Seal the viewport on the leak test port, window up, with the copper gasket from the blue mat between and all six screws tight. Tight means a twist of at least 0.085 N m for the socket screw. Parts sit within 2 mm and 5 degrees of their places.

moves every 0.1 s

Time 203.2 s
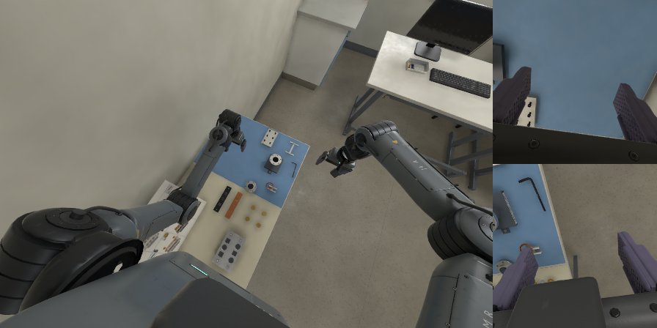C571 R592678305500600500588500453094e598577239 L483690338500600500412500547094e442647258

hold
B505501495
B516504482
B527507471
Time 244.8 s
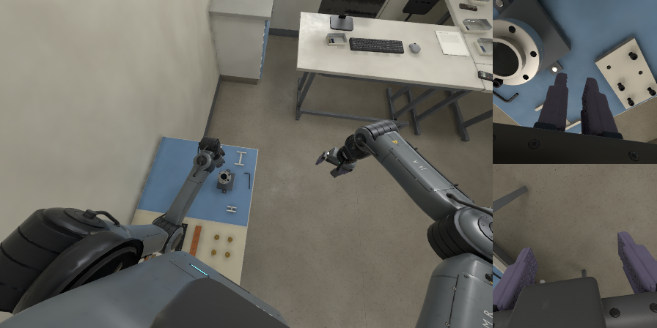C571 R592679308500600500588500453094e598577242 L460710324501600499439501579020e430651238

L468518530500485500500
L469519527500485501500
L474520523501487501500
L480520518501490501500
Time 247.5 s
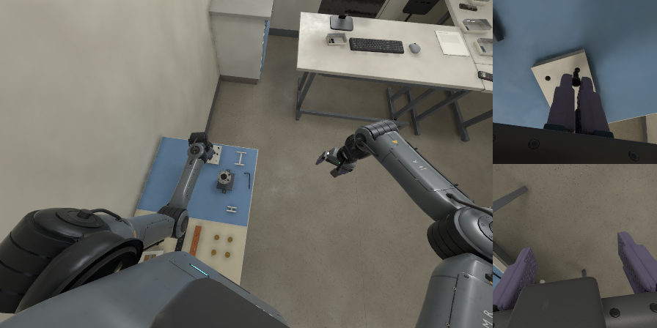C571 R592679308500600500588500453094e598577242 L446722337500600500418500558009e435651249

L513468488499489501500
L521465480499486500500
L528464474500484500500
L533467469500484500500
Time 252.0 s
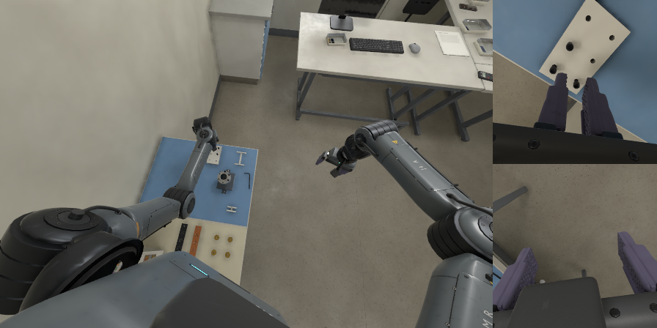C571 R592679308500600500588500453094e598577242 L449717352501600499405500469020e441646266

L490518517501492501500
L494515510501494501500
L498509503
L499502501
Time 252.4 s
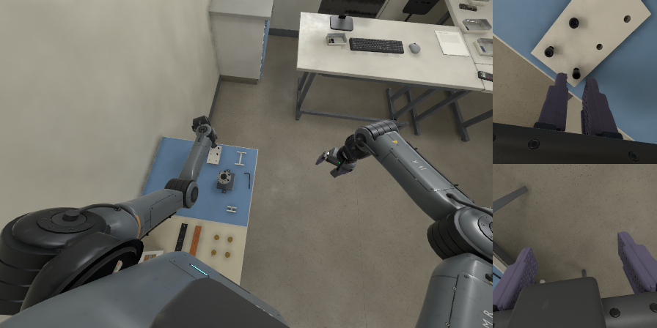C571 R592679308500600500588500453094e598577242 L446723357500600500408500461020e443643272

hold
L500500500500500500500
L500501500
L499505501
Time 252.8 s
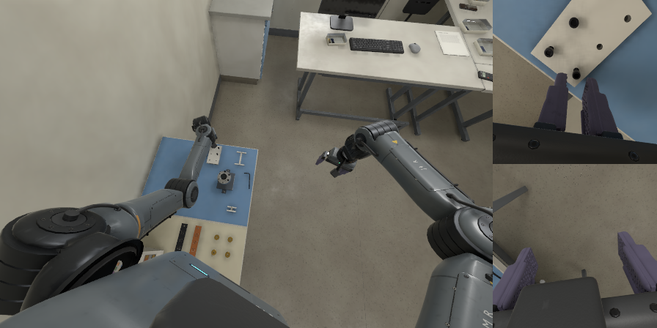C571 R592679308500600500588500453094e598577242 L446724357500600500408500461020e443643273

L497510501
L499510500
L501507499
L502504500
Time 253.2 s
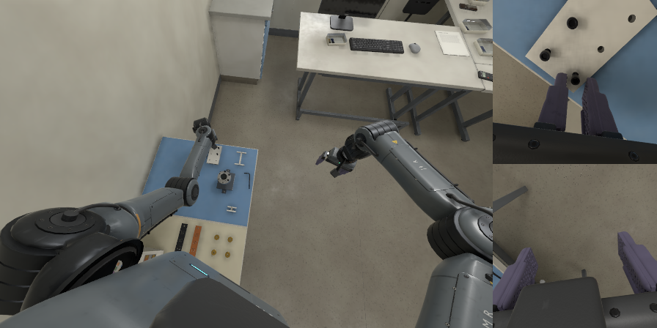C571 R592679308500600500588500453094e598577242 L446728357500600500408500461020e444643274

hold
hold
L500500500500500500480
hold
hold
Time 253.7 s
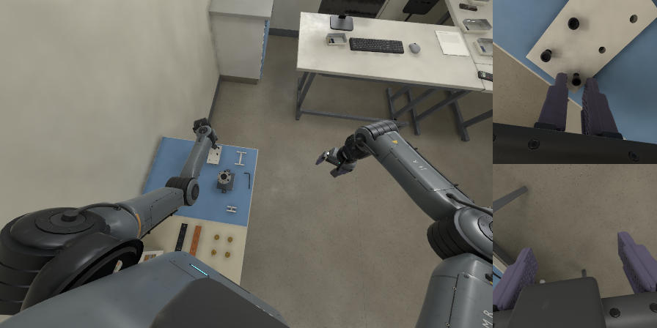C571 R592679308500600500588500453094e598577242 L446728358500600500408500461013e444642274

hold
hold
hold
L500499500
L500492500
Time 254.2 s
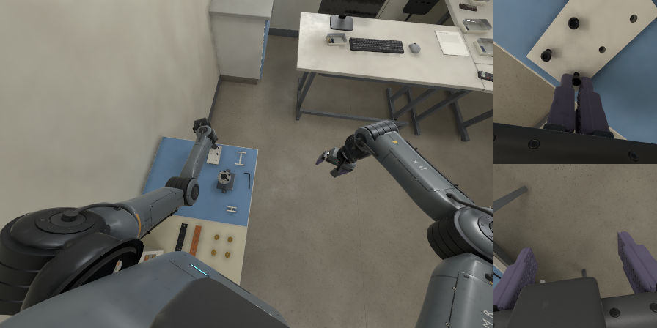C571 R592679308500600500588500453094e598577242 L446727358500600500408500461009e444643274

L500484499500499500500
L502477493500496500500
L504474486500493500500
L508472476500491500500
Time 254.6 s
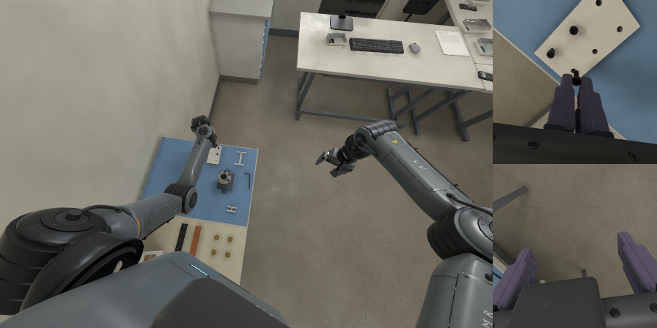C571 R592679308500600500588500453094e598577242 L447716353500600501411500454009e442645268

L511471468499490500500
L513473462499489500500
L513476459499488500500
L514479457499488500500
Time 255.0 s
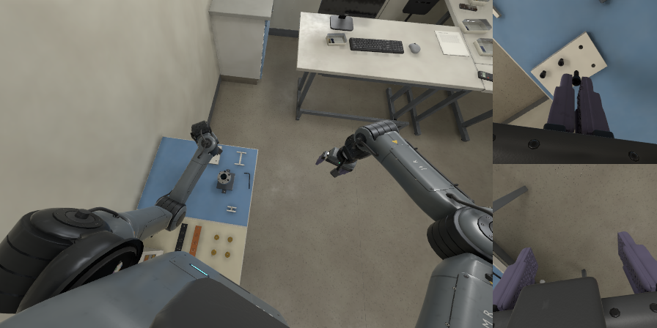C571 R592679308500600500588500453094e598577242 L453705337500600501420500439009e432650256

L515481456499489500500e464501485
L515485456499489500500e464499488
L514488458499489499500e467498490
L512493462499491499500e475497491
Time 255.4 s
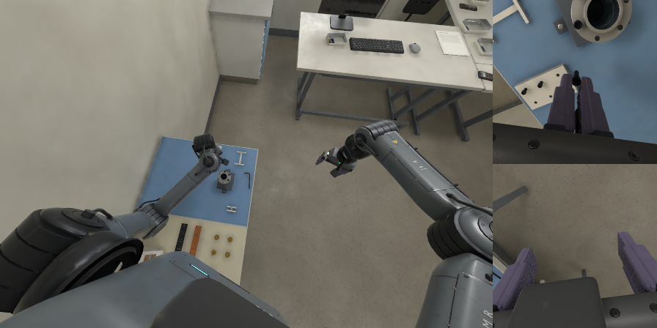C571 R592679308500600500588500453094e598577242 L460698318500600501431501427009e417649250

L510498469499492500500e483497491
L507505479499494500500e493499491
L504509488500496500500e501501492
L502506495500498500500e502501495
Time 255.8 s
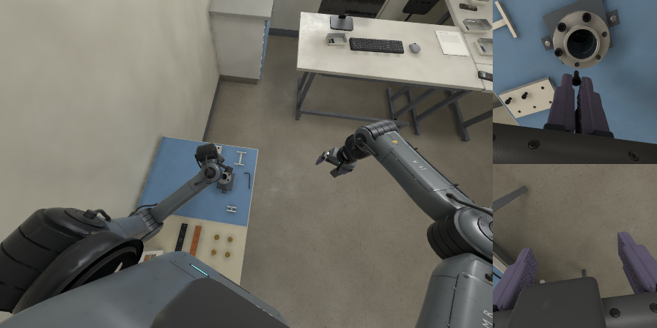C571 R592679308500600500588500453094e598577242 L462700310500600500437500422009e413649246

hold
hold
hold
L500505500
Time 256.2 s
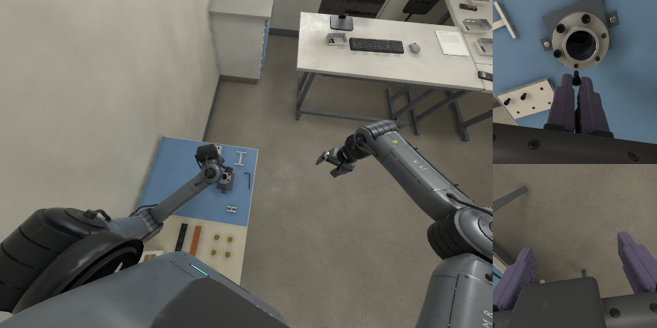C571 R592679308500600500588500453094e598577242 L462700310500600500437500422009e413649245

L500510500
L500510500
L500508500
L500508500
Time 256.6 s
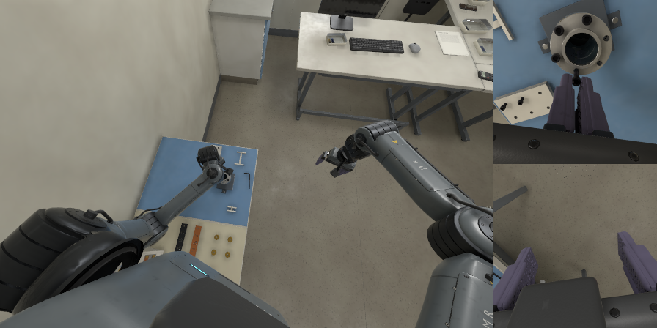C571 R592679308500600500588500453094e598577242 L462704310500600500437500422009e417650242

L500507500
L500504500
hold
hold
hold
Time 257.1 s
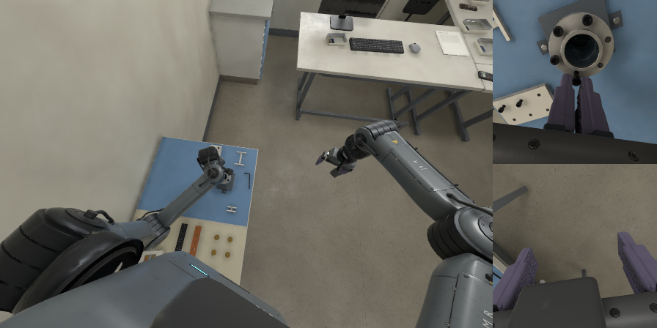C571 R592679308500600500588500453094e598577242 L462706310500600500437500422009e419650241

L500503500
L500507500
L501507500
L501505500500500500514
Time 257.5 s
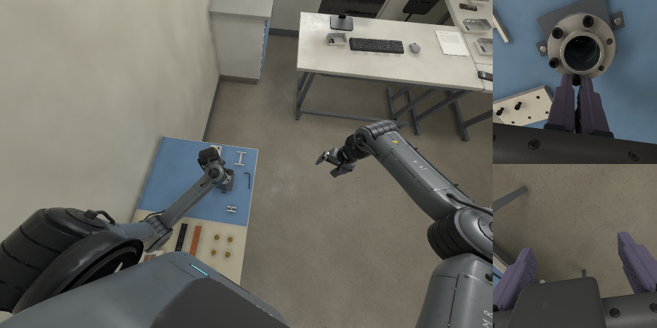C571 R592679308500600500588500453094e598577242 L462709310500600500437500422009e422651239

L500503500500500500511
L500501500
hold
L500498501
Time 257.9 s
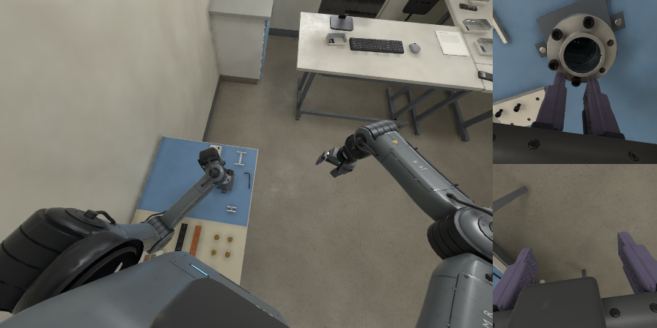C571 R592679308500600500588500453094e598577242 L462709310500600500437500422020e423651239

L499492502500499500500
L498487505500497500500
L495492517500492500500
L493500531500488500500
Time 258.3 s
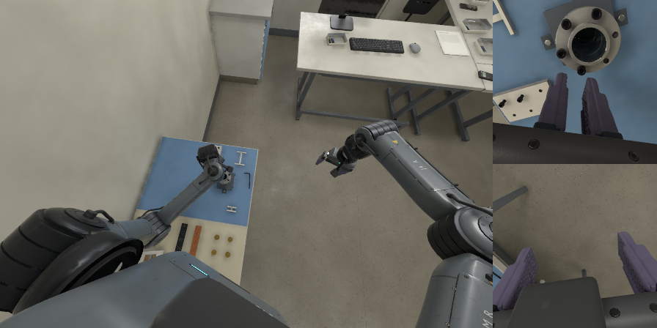C571 R592679308500600500588500453094e598577242 L461706314500600500442500418020e420650243

L492508540500484500500
L489514543500482500500
L488519543500482500500
L489522540500482501500
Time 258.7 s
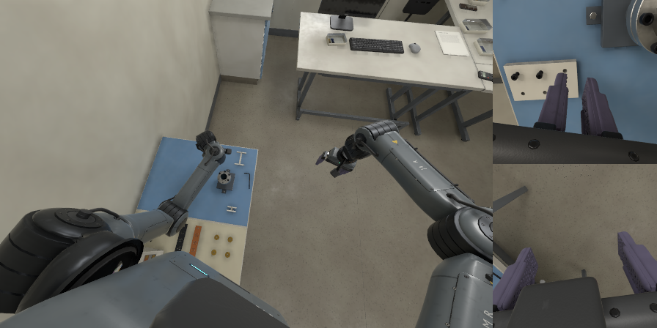C571 R592679308500600500588500453094e598577242 L456711332500600499465500406020e437650253

L492523534501484501500
L494522526501487500500
L496519516501490500500
L497515509501493501500
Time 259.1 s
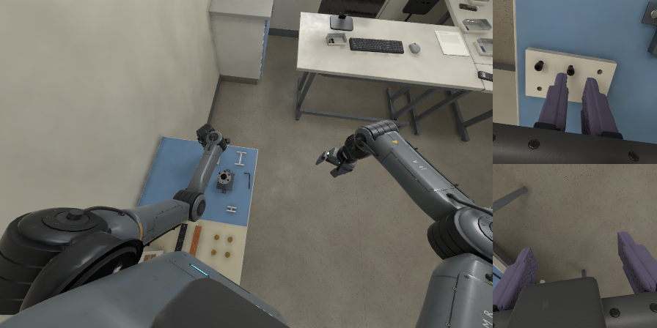C571 R592679308500600500588500453094e598577242 L454721344501600500485500401020e451645263

L499509503500496501500
L499503501
L499500501501500500500
hold
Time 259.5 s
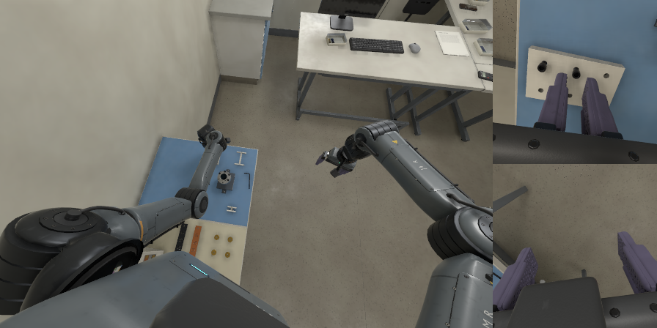C571 R592679308500600500588500453094e598577242 L453723345500600500488500401020e452645264

hold
L501505500
L502510500
L501510499
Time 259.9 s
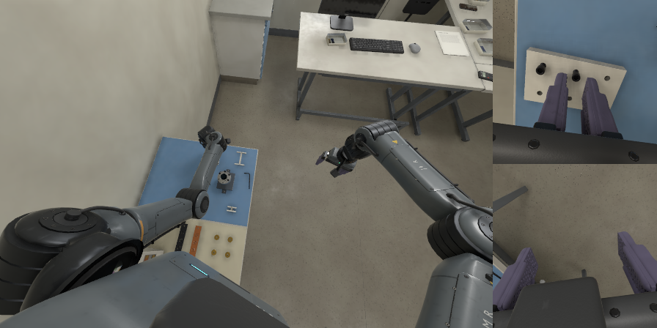C571 R592679308500600500588500453094e598577242 L454725345500600500488500401020e454644264

L500508500
hold
L499501500
hold
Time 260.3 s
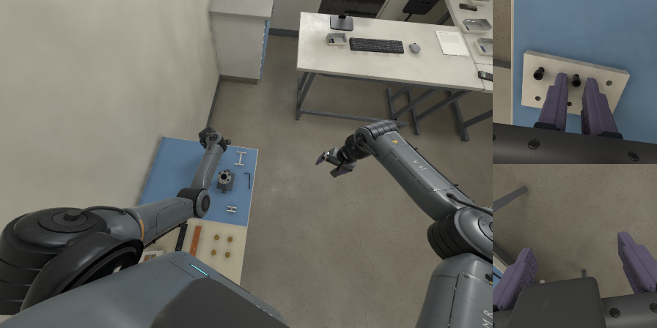C571 R592679308500600500588500453094e598577242 L454728345500600500488500401020e454644265

L500500500500500500480
L500500500
hold
hold
hold
